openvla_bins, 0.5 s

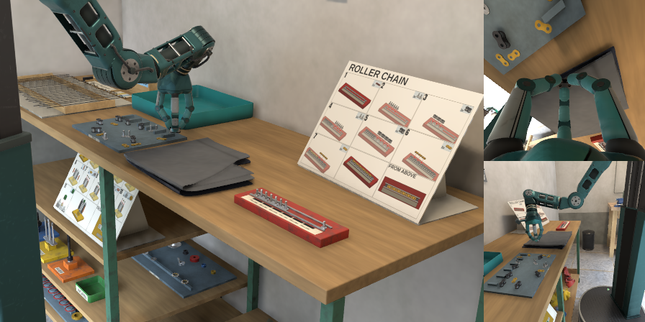R -181 -98 1706, -3 94 34, 92 16 -37, 14, tips 0 -15 152, 13 7 152, -14 8 152. Base. Camera 551, 3 -94 -33

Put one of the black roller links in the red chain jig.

189 150 69 127 179 146 0 128 128 128 128 128 128 128 128 128 128 128 128
